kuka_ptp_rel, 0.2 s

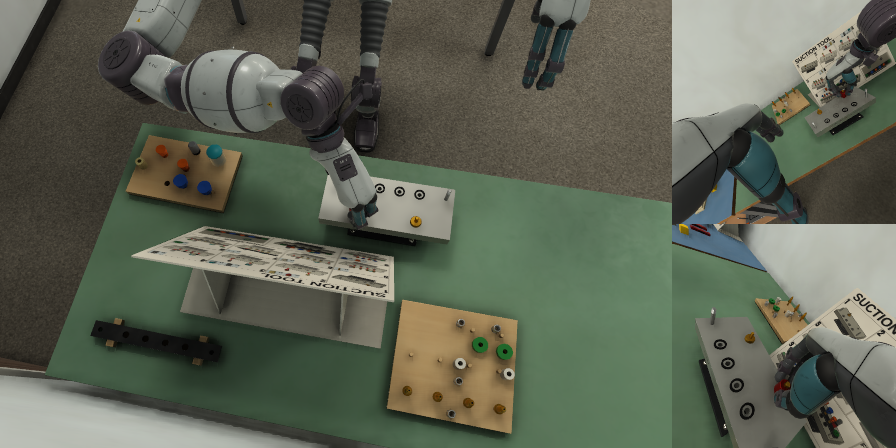R joints 112 17 -68 102 54 -82 42, 744 171 904, 0 0 -100, 81 59 0, 12, tips 22 41 153, 34 74 154, 8 74 154. L joints 36 81 47 132 91 -102 36, 481 444 1109, 0 0 -100, -100 0 0, 119, tips 21 14 152, 30 -130 154, 6 -130 154. Torso joints 280. Base. Camera 1112 233 1772, -35 -10 -93, -19 98 -3

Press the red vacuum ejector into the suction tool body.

R: PTP_REL {A1 -0.29, A2 -0.08, A3 -0.17, A4 -0.07, A5 -0.32, A6 0.19, A7 0.03}
R: GRIP(0.0)
R: SET_thumb({thumb_x 0.0, thumb_y 1.5, thumb_z -0.1})
